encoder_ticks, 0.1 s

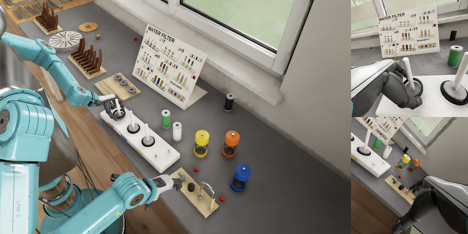R joints -42 35 40 133 51 -62 0, 273 -435 155, 0 0 -100, 100 0 0, 96, tips 15 -12 123, 21 106 124, 4 106 125. L joints 49 33 -99 113 -7 -78 140, 399 69 62, 25 -43 -87, -87 -50 0, 37, tips 15 -10 124, 15 -80 125, 6 -45 64. Torso joints 383. Base. Camera 60 -762 948, 44 53 -73, 77 -64 0
1570,2444,2500,3556,2627,1339,2047,96,15,-12,123,21,106,124,4,106,125,2604,2418,917,3328,1969,1161,3646,37,15,-10,124,15,-80,125,6,-45,64,383,0,0,2048

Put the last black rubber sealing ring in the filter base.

1570,2444,2500,3556,2627,1339,2047,96,15,-12,123,21,106,124,4,106,125,2602,2416,918,3324,1968,1164,3646,22,15,-18,124,15,-72,124,6,-45,63,383,0,0,2048
